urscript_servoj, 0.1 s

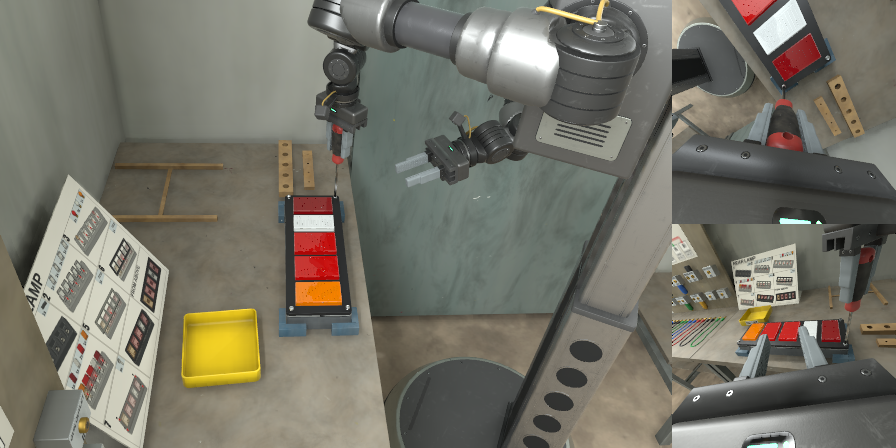R joints 28 29 -119 115 65 -17 18, 334 -16 200, 69 69 -20, 71 -71 0, 41. L joints 88 -13 -123 71 -58 8 -113, 502 -42 196, 0 0 -100, 94 -33 0, 32. Torso joints 944. Base. Camera 94 1015 967, 27 -70 -66, -91 -40 6
servoj([0.4952, 0.5146, -2.0803, 2.0013, 1.1290, -0.3042, 0.3139]) # right
rq_move(161) # right
servoj([1.5298, -0.2228, -2.1481, 1.2377, -1.0200, 0.1383, -1.9661]) # left
rq_move(182) # left
set_torso([0.944])
set_base([0.000, 0.000, 0.0000])

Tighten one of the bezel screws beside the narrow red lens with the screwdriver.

servoj([0.4965, 0.5153, -2.0802, 2.0033, 1.1283, -0.3059, 0.3140]) # right
servoj([1.5412, -0.2323, -2.1838, 1.2420, -0.9849, 0.1587, -2.4173]) # left
rq_move(255) # left
set_torso([0.943])
set_base([0.000, 0.000, -0.0001])
